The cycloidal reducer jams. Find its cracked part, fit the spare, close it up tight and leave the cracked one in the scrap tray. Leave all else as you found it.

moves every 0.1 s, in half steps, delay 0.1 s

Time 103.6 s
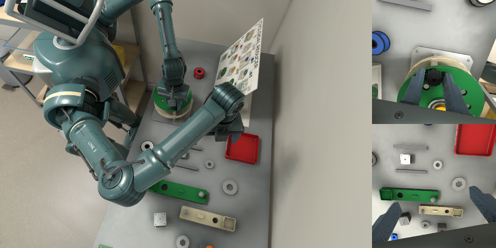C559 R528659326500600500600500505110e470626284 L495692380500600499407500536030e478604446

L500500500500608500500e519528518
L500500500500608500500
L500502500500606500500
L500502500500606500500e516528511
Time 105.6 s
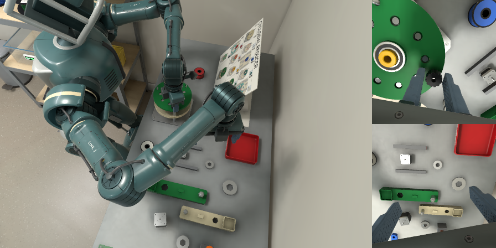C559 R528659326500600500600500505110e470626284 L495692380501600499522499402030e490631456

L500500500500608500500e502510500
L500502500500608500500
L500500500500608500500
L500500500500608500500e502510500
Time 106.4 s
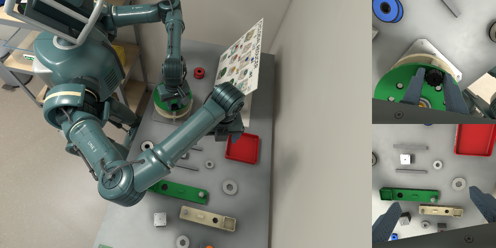C559 R528659326500600500600500505110e470625284 L495692380500600499404500472030e491636456

hold
L500500500500500500489
hold
hold
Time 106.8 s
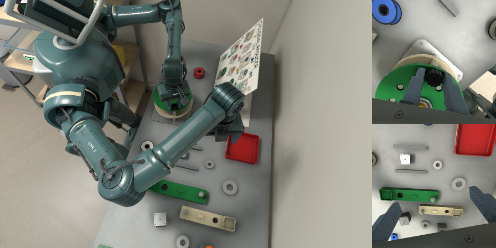C559 R528659326500600500600500505110e470626284 L495692380500600499404500473028e491636456

hold
L502500500500492500500
L502500500500454500494
L502500500500412500500e498488500
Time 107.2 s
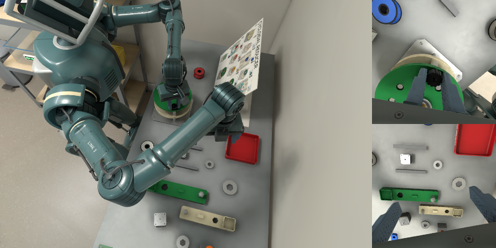C559 R528659326500600500600500505110e470626284 L495692380500600499404500471024e491636456

L502500500500394500500
L502500500500392500500
L502500500500392500500e496480499
L502500500500392498500
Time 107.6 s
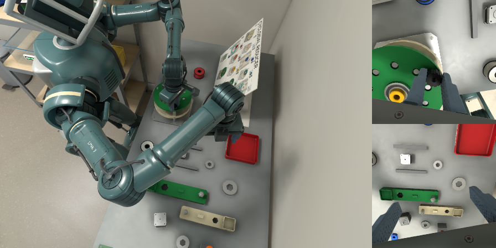C559 R528659326500600500600500505110e470626284 L495692380500600499448499414024e491634456

L502500500500390498500
L502500500500390500500
L502500500500392500500e496482499
L502500500500394498500
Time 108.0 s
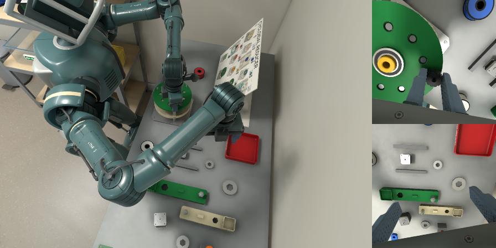C559 R528659326500600500600500505110e470626284 L495692380500600499529499404024e490631456

L502500500500392498500
L502500500500392500500e494478499
L502500500500392500500
L502500500500392498500
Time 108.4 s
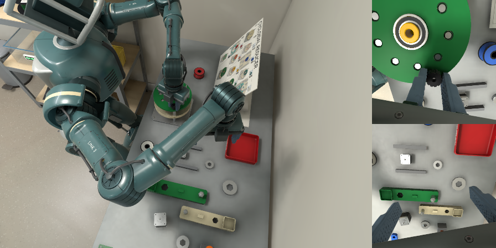C559 R528659326500600500600500505110e470625284 L495692380500600499590500455024e489626455

L502498502500392498500e493476496
L502498502500392498500
L502498500500392500500e491476494
L502498500500392500500
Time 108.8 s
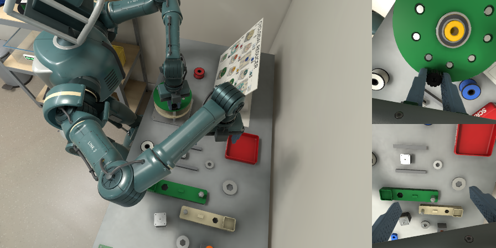C559 R528659326500600500600500505110e470625284 L495692380500600499593500536024e488622454

L502498500500392498500e489472494
L502498500500392498500
L500498500500392498500e486470491
L500498500500392500500
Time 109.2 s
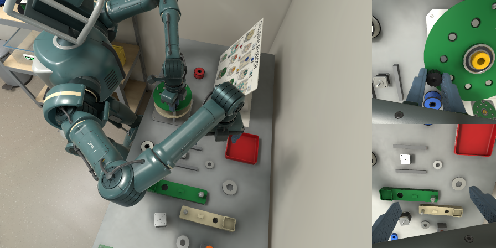C559 R528659326500600500600500505110e470625284 L495692380500600499537501593024e485617453

L500498500500392500500e484468489
L500498500500392500500
L500498500500392500500e481468484
L500498500500394500500
